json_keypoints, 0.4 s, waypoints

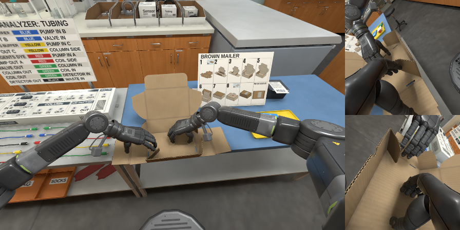R 445 -62 817, 0 1 -100, 10 99 1, 60, tips 16 7 124, 21 82 125, 4 82 125, -12 83 122, -27 86 109. L 387 118 850, 0 -9 -100, -2 100 -9, 96, tips 15 12 123, 21 -107 124, 4 -107 125, -13 -107 121, -28 -104 102. Base. Head -3 46. Camera 84 -3 1398, 67 -3 -74, -5 -100 0
{"right": {"points": [445.0, -63.2, 936.8, 441.3, -101.4, 816.3, 449.5, -22.1, 817.3], "thumb": [16.5, 7.3, 123.7], "index": [20.8, 81.9, 125.3], "middle": [3.9, 82.1, 124.9], "ring": [-12.4, 83.4, 121.7], "little": [-27.1, 85.5, 108.9]}, "left": {"points": [387.0, 128.5, 969.3, 386.1, 175.8, 844.7, 388.9, 60.2, 854.9], "thumb": [15.1, 12.5, 122.8], "index": [21.2, -106.5, 123.9], "middle": [4.4, -106.7, 125.4], "ring": [-12.8, -107.2, 121.4], "little": [-28.1, -104.4, 102.2]}, "base": [0.0, 0.0, 0.000], "head": [-0.050, 0.801]}

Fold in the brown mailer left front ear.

{"right": {"points": [443.5, -65.8, 924.5, 440.0, -101.8, 803.9, 447.5, -25.7, 805.2], "thumb": [15.1, 11.3, 124.1], "index": [20.8, 82.3, 125.4], "middle": [4.2, 82.1, 125.3], "ring": [-12.4, 83.2, 121.7], "little": [-27.2, 85.5, 108.9]}, "left": {"points": [387.6, 128.4, 968.9, 386.6, 175.6, 844.3, 389.4, 60.1, 854.5], "thumb": [15.2, 12.6, 123.3], "index": [21.2, -107.8, 123.9], "middle": [4.2, -107.0, 125.2], "ring": [-12.9, -107.1, 121.3], "little": [-28.0, -104.3, 102.2]}, "head": [-0.052, 0.800]}
